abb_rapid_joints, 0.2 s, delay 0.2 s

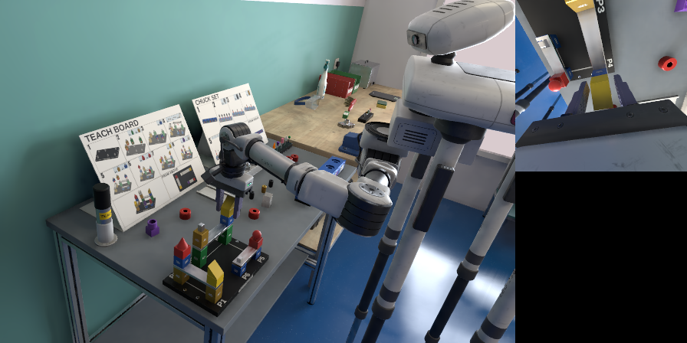R joints -92 97 83 118 81 93 73, 600 231 1007, 0 0 -100, 99 -16 0, 46. Torso joints 677. Base. Camera 292 1009 1579, 26 -85 -47, -93 -35 12
MoveAbsJ [-92.2,96.9,82.8,117.6,80.6,93.0,72.9], vmax, fine, tool0;
g_MoveTo 46.0;
Set_torso [677.0];
Set_base [0.0,0.0,0.0];

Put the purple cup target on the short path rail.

MoveAbsJ [-92.1,98.7,79.9,116.7,77.7,94.8,73.1], vmax, fine, tool0;
